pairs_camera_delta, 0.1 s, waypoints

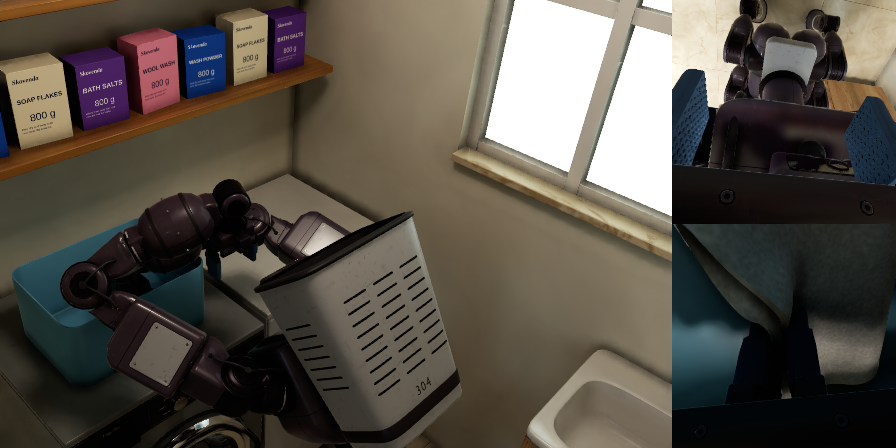R -533 236 1867, 8 73 67, 69 -53 50, 9. L -240 89 1598, -7 83 56, 68 -37 63, 94. Camera 1315, 7 -83 -56

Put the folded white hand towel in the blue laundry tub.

R: position x=-10 y=+8 z=-7 rotation rx=-1.3 ry=-1.0 rz=+1.4 grip=-3 | L: position x=-1 y=+0 z=+0 rotation rx=+0.0 ry=+0.1 rz=+0.2
